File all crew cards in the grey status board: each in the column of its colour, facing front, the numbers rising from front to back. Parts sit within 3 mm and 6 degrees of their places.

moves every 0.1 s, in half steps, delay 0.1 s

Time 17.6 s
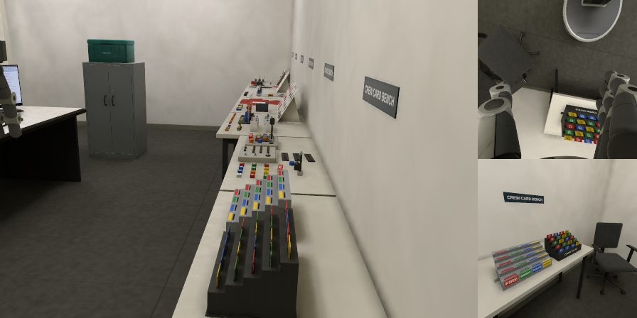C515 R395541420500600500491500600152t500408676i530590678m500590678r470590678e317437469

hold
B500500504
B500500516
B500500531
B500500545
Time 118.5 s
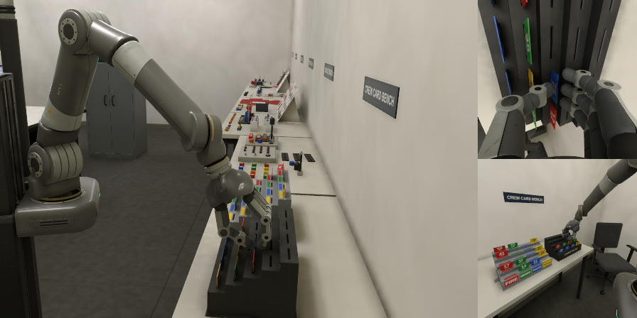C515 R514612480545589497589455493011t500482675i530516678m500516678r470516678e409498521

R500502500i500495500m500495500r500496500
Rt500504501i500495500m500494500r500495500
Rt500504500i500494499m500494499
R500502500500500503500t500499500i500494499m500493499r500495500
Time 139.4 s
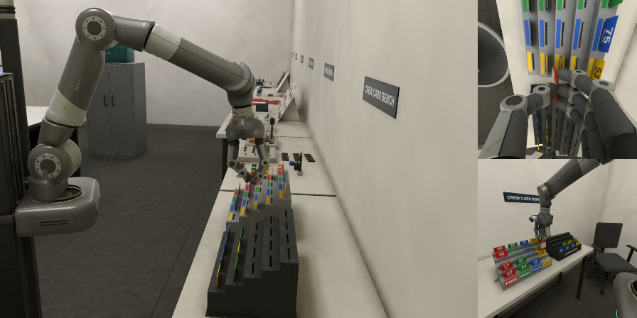C515 R515595557516599498598484492000t500488675i530509677m500509677r470508677e411496548

R520496602
R520496602
R519496604e530516526
R517496602
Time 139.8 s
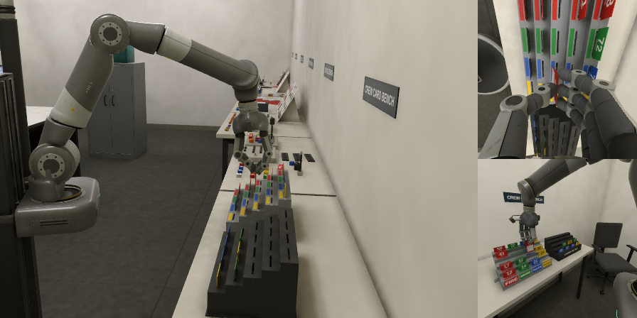C515 R520594581516599498598484492000t500488675i530509677m500509677r470508677e417499554

R517496602
R517498602
R517502599
R516508584
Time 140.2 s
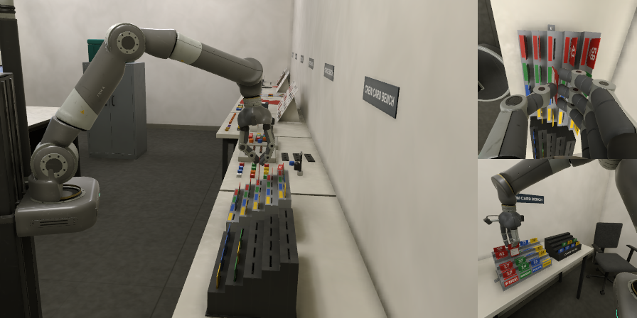C515 R523594603516599498598484492000t500488675i530509677m500509677r470508677e425505563

R511516564
R506520536
R503518511
R501512501
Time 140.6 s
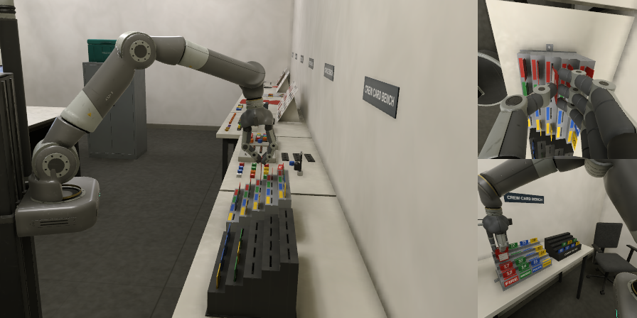C515 R525598612516599498598484492000t500488675i530509677m500509677r470508677e429509568

R500504500
hold
hold
hold
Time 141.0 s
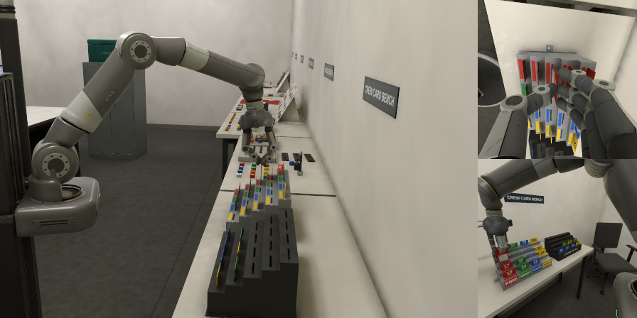C515 R525598612516599499598484492000t500488675i530509677m500509677r470508677e429508568

hold
R501510499500498500500
R502520496i500494498m500497499r500496499
R500526497500500497500
R499526499500500492500
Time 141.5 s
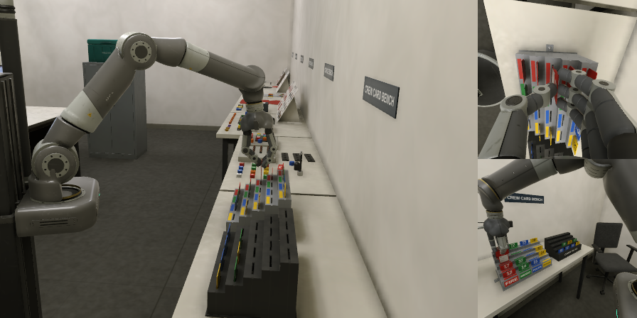C515 R525602612517599499598483493000t500488675i530508677m500509677r470509677e429509568

R497528500499500484500
R496530501498500477500
R494530503496500473500
R494528500498500472500
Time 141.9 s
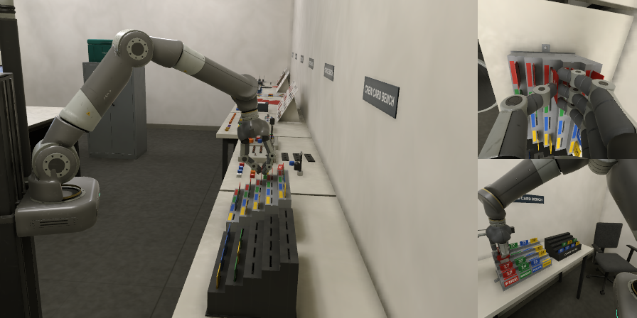C515 R525608612529596498595470493000t500488675i530508677m500509678r470509678e423505569

R496524498499500476500
R497516500499500482500
R499508501500500489500
hold
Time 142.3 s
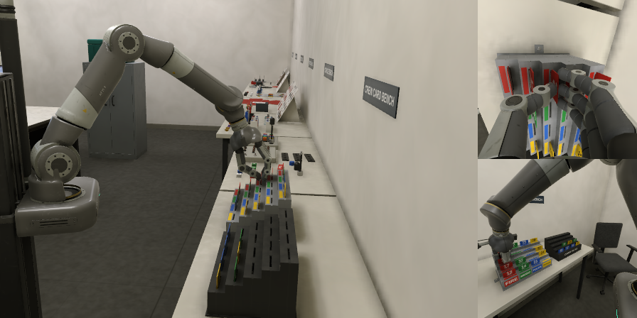C515 R524612612544590497589456493000t500488675i530509678m500509678r470509678e418503571

R501502499499500499500
hold
hold
R501500499t500507497i500495498m500497499
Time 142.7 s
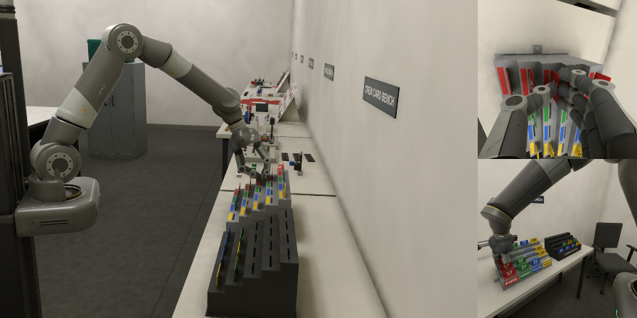C515 R524612612545589496589455493000t500488675i530509678m500510678r470509678e418503571

R500498500t500502499i500498499m500499499r500498499
Rt500499500i500501500m500501500r500501500
R500496500t500498500i500502500m500502500r500502500
R500488500t500497500i500503500m500503500r500504500
R500478497t500496500i500504500m500504500r500504500
R498468486t500496500
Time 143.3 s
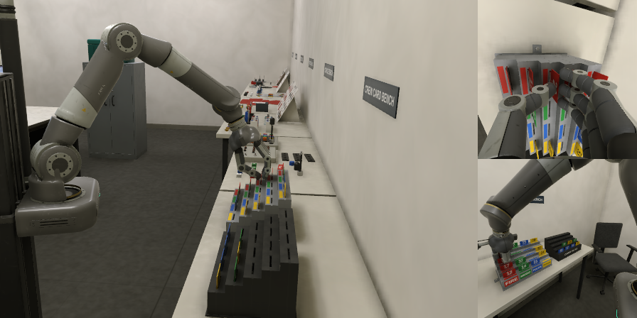C515 R524610612545589496589454493004t500485675i530513678m500513678r470513678e417502571

R494464467t500498500i500504500m500503500r500503500
R490470438t500498501m500502500
R487480413r500502500
R484492399m500501500
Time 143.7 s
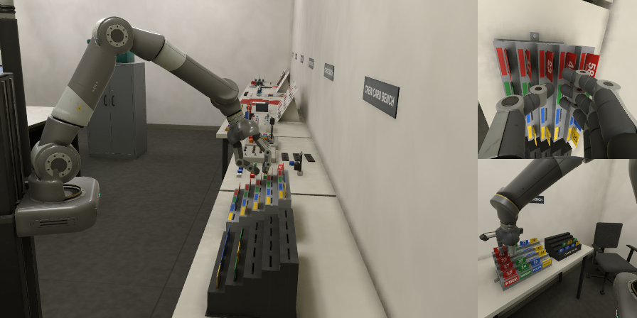C515 R522603599546589497589454493010t500482676i530516678m500516678r470516678e411498563

R484498396
R484500396
R483500398
R481502396
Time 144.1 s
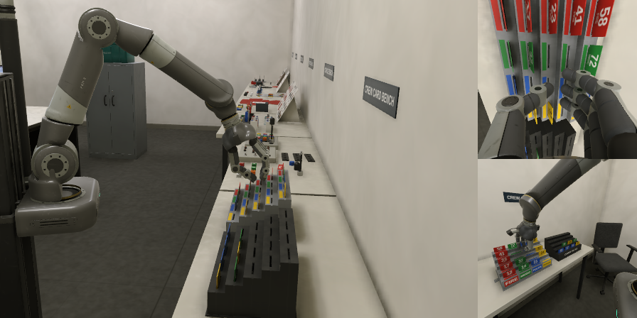C515 R519603576546589497589454494011t500481676i530516678m500516678r470517678e405493554

R483502395
R484502396
R484502396
R483502395
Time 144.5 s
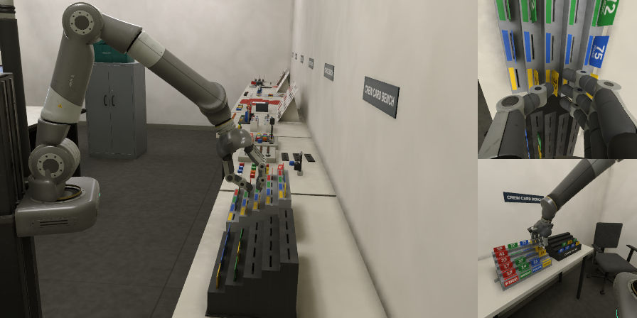C515 R515604553546589497589454494011t500481676i530516678m500516678r470517678e399491547

R483502395
R484502396
R483502398
R483502398
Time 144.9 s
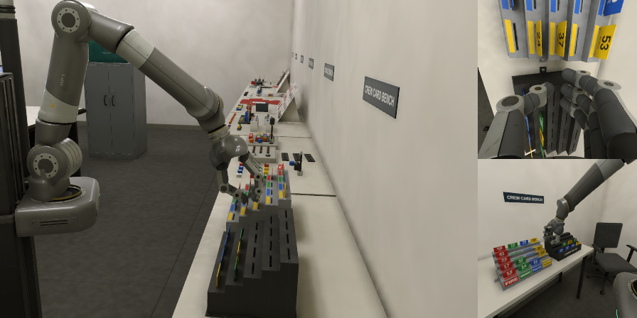C515 R511604530545589497589454493011t500481676i530516678m500516678r470517678e396491542

R484502396
R484506396
R484512402
R485522420
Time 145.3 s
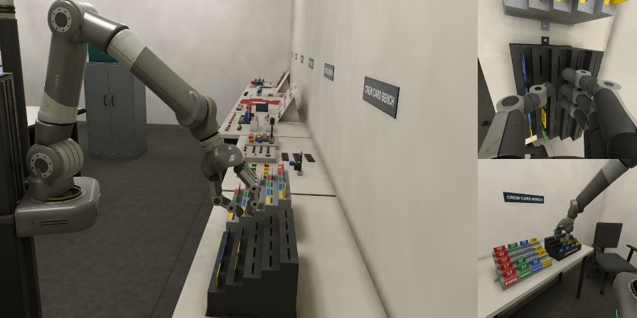C515 R508606507545589497589454493011t500481676i530516678m500516678r470517678e397491537

R490530443
R497536470
R499540490
R500536500
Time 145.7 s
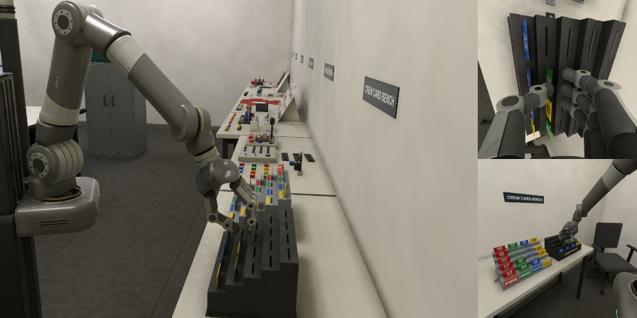C515 R506613499545589497589455493011t500481676i530516678m500516678r470517678e402493533

R499528501
R497514500
hold
hold
